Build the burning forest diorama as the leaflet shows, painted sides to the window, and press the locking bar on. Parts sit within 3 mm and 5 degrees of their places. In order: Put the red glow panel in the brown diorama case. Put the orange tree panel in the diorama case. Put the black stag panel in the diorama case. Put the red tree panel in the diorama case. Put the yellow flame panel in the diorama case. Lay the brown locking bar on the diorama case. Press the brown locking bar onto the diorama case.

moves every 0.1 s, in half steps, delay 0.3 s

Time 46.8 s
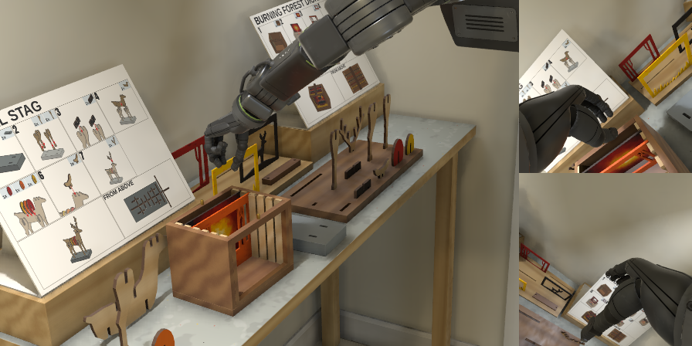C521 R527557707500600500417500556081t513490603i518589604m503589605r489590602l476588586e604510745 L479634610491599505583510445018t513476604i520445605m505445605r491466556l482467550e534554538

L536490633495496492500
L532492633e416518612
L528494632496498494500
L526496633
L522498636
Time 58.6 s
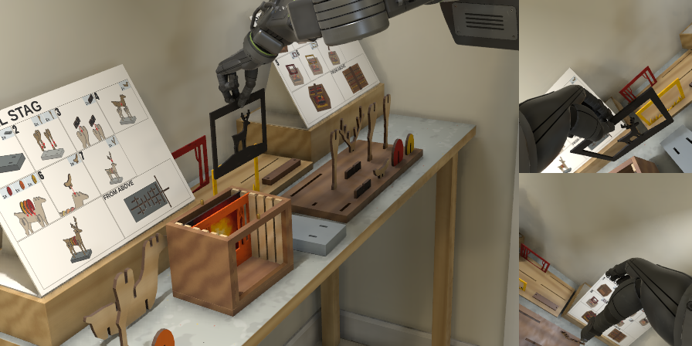C521 R527557707500600500417500556081t513490603i518589604m503589605r489590602l476588586e604510745 L484612625492600506583510445000t512466604i519457605m505456604r492464548l482465542e531553540

L494502417
L492504423
L489504430
L489506438
L490510445
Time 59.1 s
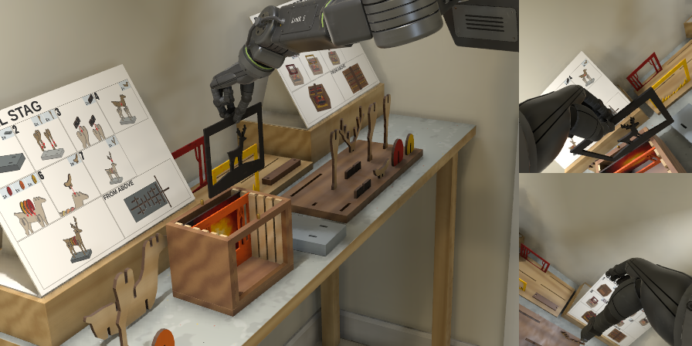C521 R527556707500600500417500556081t513490603i518589604m503589605r489590602l476588586e604511745 L483612607492600506583510445000t512466604i519457605m505456604r492464548l482465542e547552531

L491514450
L492516457
L492516463
L496510475
hold
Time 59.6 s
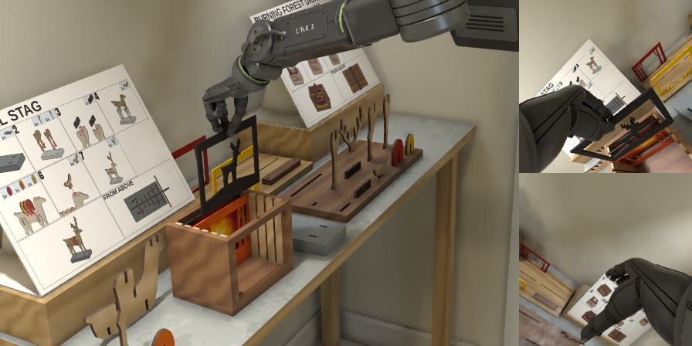C521 R527557707500600500417500556081t513490603i518589604m503589605r489590602l476588586e604511745 L480614594492600506583510445000t512466604i519457605m505456605r492464548l482465542e554549528

hold
L503500499
hold
hold
L506500502
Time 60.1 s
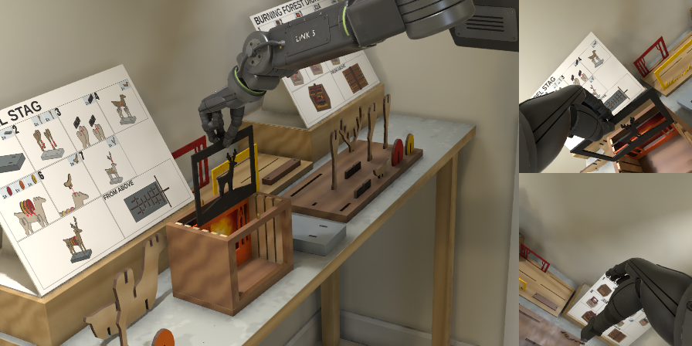C521 R527557707500600500417500556081t513490603i518589604m503589605r489590602l476588586e604511745 L479617589492600506583510445000t512466604i519457605m505456605r492464548l482465542e555548528

L507504505
hold
hold
hold
hold
hold
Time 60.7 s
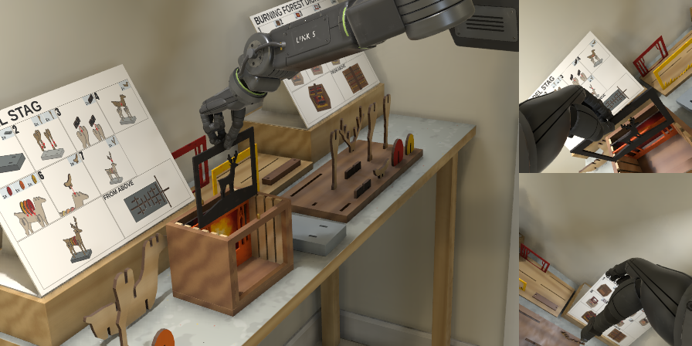C521 R527557707500600500417500556081t513490603i518589604m503589605r489590602l476588586e604511745 L479618589492600506583510445000t512466604i519457605m505456605r492464548l482465542e554548528

hold
L504498501
L506498502
hold
hold
Lt504471483i496517491r500499499
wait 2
L502498501i496516492m499515491
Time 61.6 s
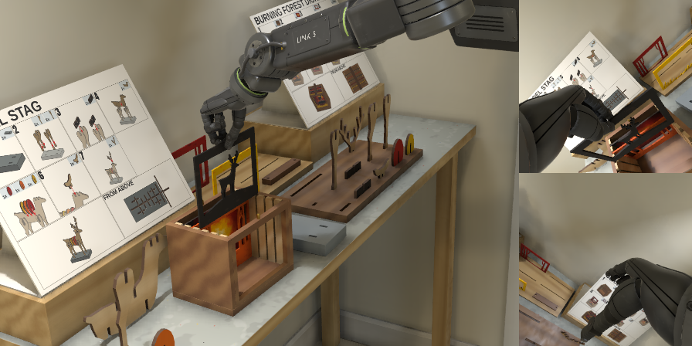C521 R527557707500600500417500556081t513490603i518589604m503589605r489590602l476588586e604511745 L480618589492600506583510445000t512466604i519457605m505456605r492464547l482465542e554548528

L502498501500498500500
Le500508500
L503498499t505472484i496517491
hold
hold
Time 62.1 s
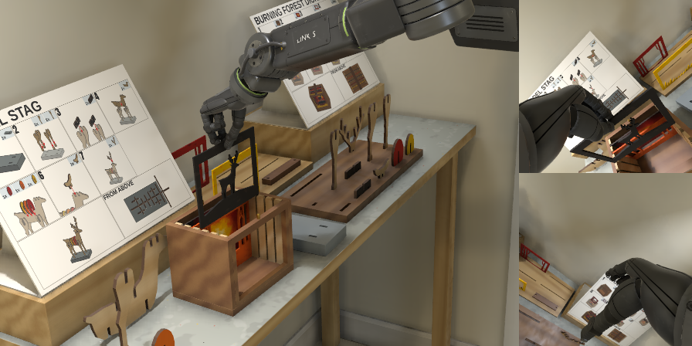C521 R527557707500600500417500556081t513490603i518589604m503589605r489590602l476588586e604511745 L479618589492600506584510446000t512465603i519456605m505456605r492464547l482465542e554548528

Li495515492
hold
L504496501
L502492501
L503490499501498503500
L504492500501494509500
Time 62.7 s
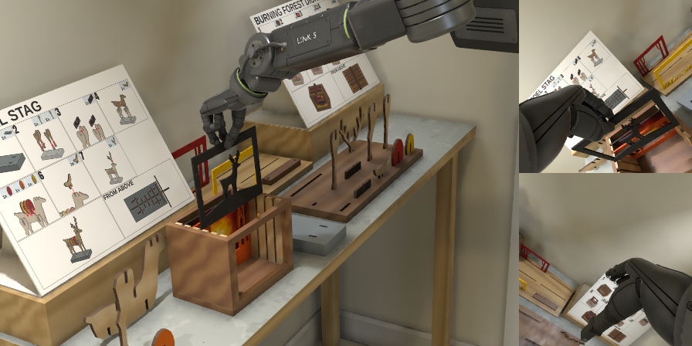C521 R527557707500600500417500556081t513490603i518589604m503589605r489590602l476588586e604511745 L479618589492600505584510446000t512466603i521457605m505456605r492464547l482465542e555549528

L504496500502492511500
L504498501
hold
hold
hold
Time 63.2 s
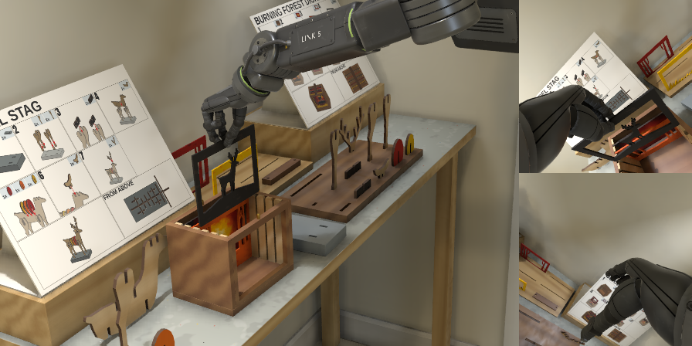C521 R527557707500600500417500556081t513490603i518589604m503589605r489590602l476588586e604511745 L479617589488599506585513449000t512466603i521457605m505456605r492464547l482465542e556550528

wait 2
L504500500500498500500
L504502500
L504504501
L504504501
L504504501
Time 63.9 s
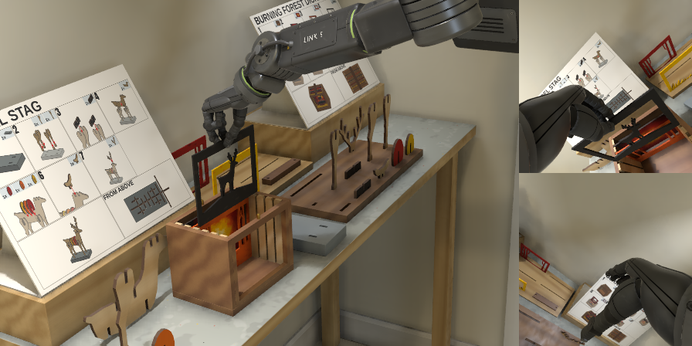C521 R527557707500600500417500556081t513490603i518589604m503589605r489590602l476588586e604511745 L479617589487599506585514450000t512466603i521457605m505456605r492464547l482465542e557550527

L504504501
L502504501
L502504501
L503504499
L504504500
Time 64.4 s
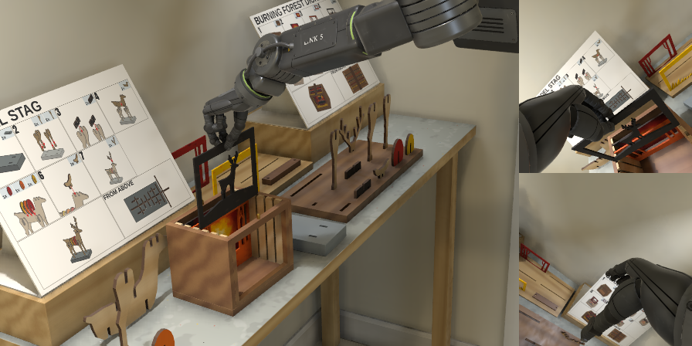C521 R527557707500600500417500556081t513490603i518589604m503589605r489590602l476588586e604511745 L479618589487599506586514450000t512466603i521457605m505456605r492464547l482465542e557551527

hold
hold
hold
L502502501t506472484i494516492m499516490
L502508501
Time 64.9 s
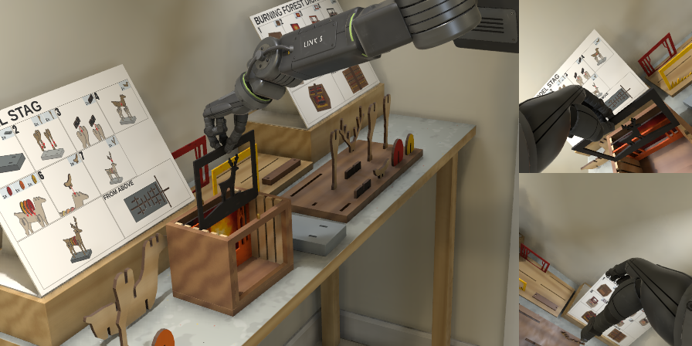C521 R527557707500600500417500556081t513490603i518589604m503589605r489590602l476588586e604511745 L479619589487599506586514450000t512466603i521457605m505456605r492464547l482465542e556551528

L502514501
L502518501
L502524501
L502528501
L504532501499500502500
L503534503
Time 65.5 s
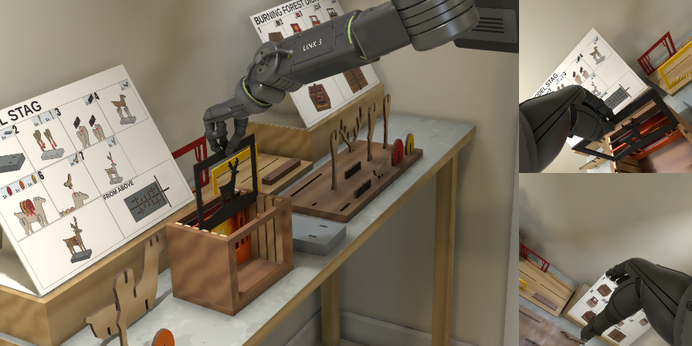C521 R527557707500600500417500556081t513490603i518589604m503589605r489590602l476588586e604511745 L479621589487599506585514450000t513466603i521457605m505456605r492464547l482465542e555552528

L503538503
L501540503
L504542501
L504542501
L504542501
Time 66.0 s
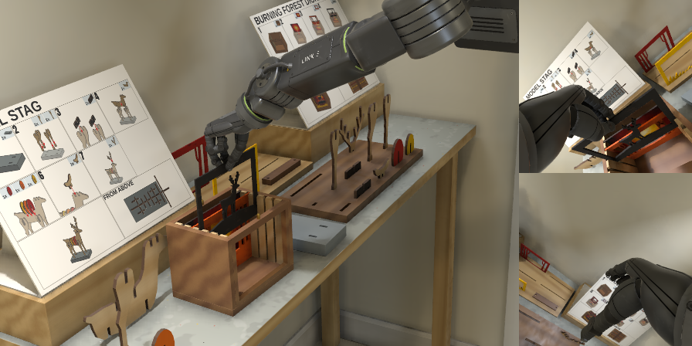C521 R527557707500600500417500556081t513490603i518589604m503589605r489590602l476588586e604511745 L479628589486599506585515450000t513466603i521457605m505456605r492464547l482465542e553554529

L504542501
L504540501
L504538501e479510510
L502536501
L503532499
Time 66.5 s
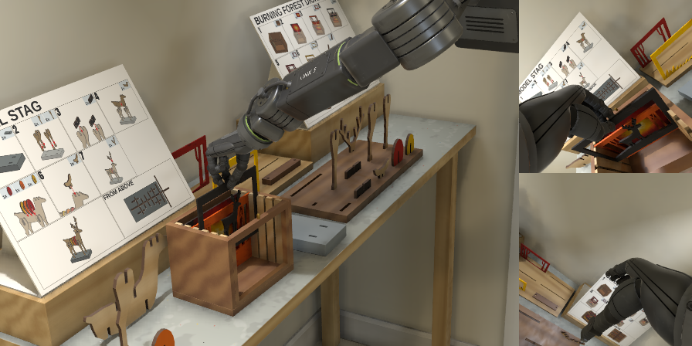C521 R527557707500600500417500556081t513490603i518589604m503589605r489590602l476588586e604511745 L479637589486599506585515450000t513466603i521457605m505456605r492464547l482465542e550558530

L503530499
L503526499e484506509
L504522501
L504516501
hold
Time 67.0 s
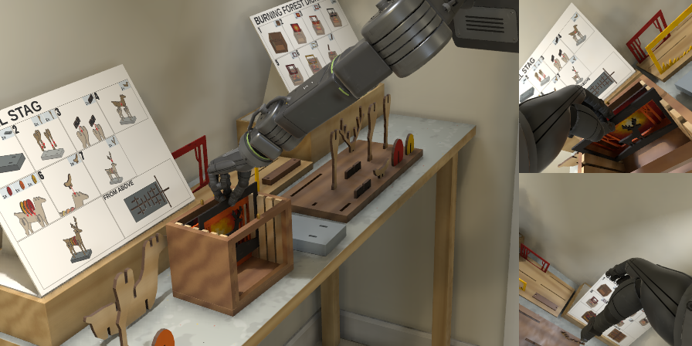C521 R527557707500600500417500556081t513490603i518589604m503589605r489590602l476588586e604511745 L479645589486599506585515450000t513466604i521457605m505456605r492464547l482465542e547561531

L504504501t506471484i494516491
hold
hold
Li495517491
L502498501
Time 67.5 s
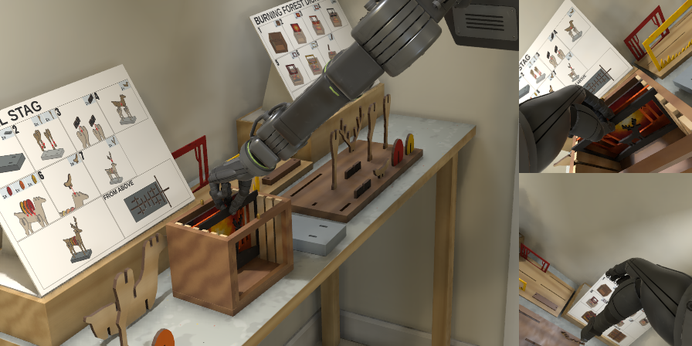C521 R527557707500600500417500556081t513490603i518589604m503589605r489590602l476588586e604510745 L479648589486599506585515450000t513466604i521457605m505456605r492464547l482465542e544560533

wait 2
Lt503484494i497509496m499508496
Lt500499500i499500500m500501500
Lt500501500i500499500m500499500
Lt500501500i501498500m500498500
Lt501501499i501498499m500498499
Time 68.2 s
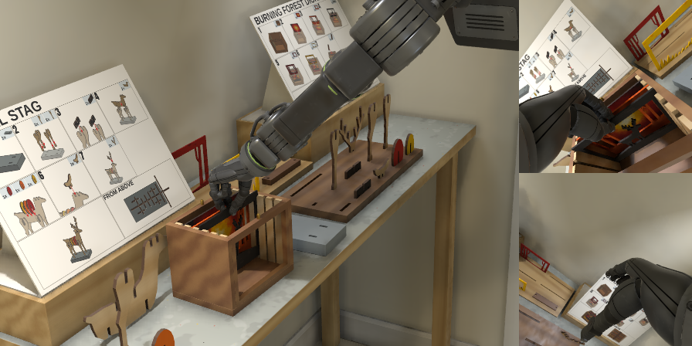C521 R527557707500600500417500556081t513490603i518589604m503589605r489590602l476588586e604510745 L479649590486599506585515450000t513466604i520457605m505456605r492464547l482465542e543560533

hold
Li500499500
Lm500499500
hold
hold
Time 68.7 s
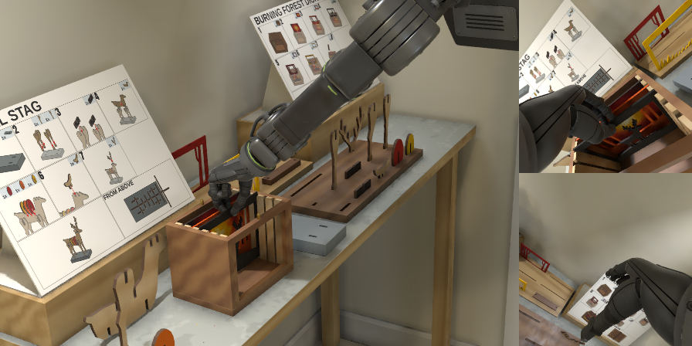C521 R527557707500600500417500556081t513490603i518589604m503589605r489590602l476588586e604510745 L479649590486599506585515450003t513469604i520454605m505453605r492464547l482465542e543560533

L504490500
L504480500
L505464504i500499500r500500501l500500501
L505454510i500498500m500499500r500501504l500501503
L507448522t500500501r500501503l501503503
L507448534499500497500t500503501i500496500m500497500r500502505l500501503
L507454550498500495500m500497501r500500503l501502503
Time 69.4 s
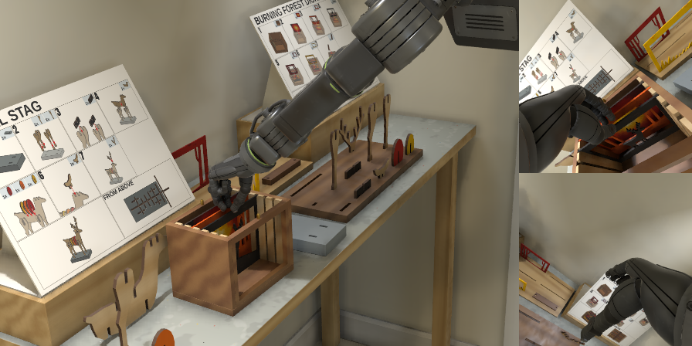C521 R527557707500600500417500556081t513490603i518589604m503589605r489590602l476588586e604510745 L479646590486599506585515450004t513469603i520454605m505452605r492464547l482465542e544559532

L506464564496500492500t500504500i500496500m500497500r500499503
L504470582496502492500i500497500m500497500r500500502l501501502
L500474600497502490500t500503500i500497500m500497500
L493478617495502490500t500503500i500497500m500496500l500500501
L489482628495502490500t500503500i500497500r500501501l500500501
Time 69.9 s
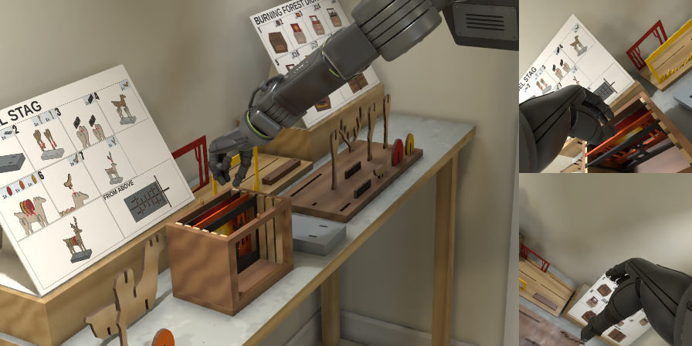C521 R528557707500600500417500556081t513490603i518589604m503589605r489590602l476588586e604510745 L480637595488599505586513450009t513472604i520450605m505449605r492465552l482467547e543555533

L483484634495502490500t500504500i500496500m500496500
L478488635495502490500
L473492631496500492500t500503500i500497500m500497500r500500501l500499501
L466498626496500494500
L456502625
